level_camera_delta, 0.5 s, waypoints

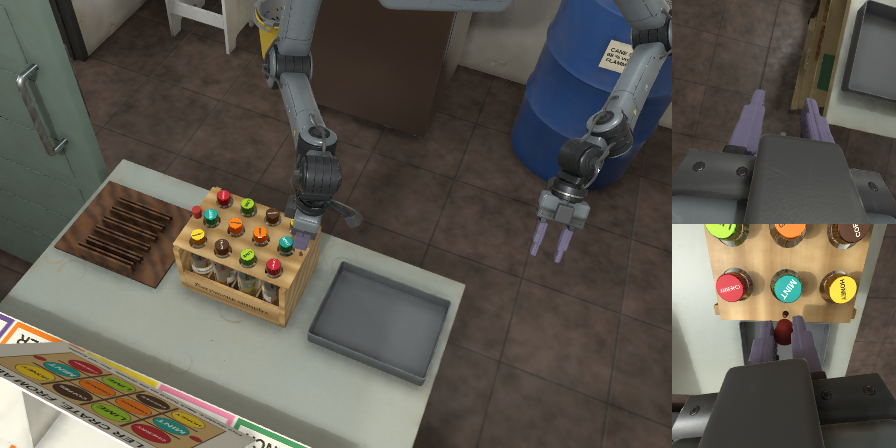R -5 1058 751, -14 99 2, 18 0 98, 19. L 512 1068 746, -18 81 -56, -95 0 32, 39. Base. Camera 2134, 5 80 60, 100 -6 0

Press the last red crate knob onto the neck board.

R500513500500500500491 L500500500 B500500500
